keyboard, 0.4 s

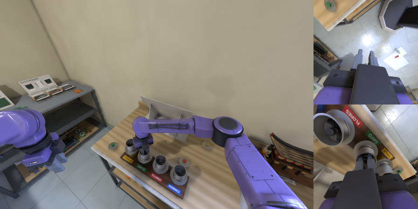R -70 574 348, 0 100 0, -91 0 -42, 14. L -354 411 196, 0 100 0, 32 0 -95, 21. Base. Camera 714, 0 58 81, 100 0 0

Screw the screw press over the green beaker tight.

R> e49 x8
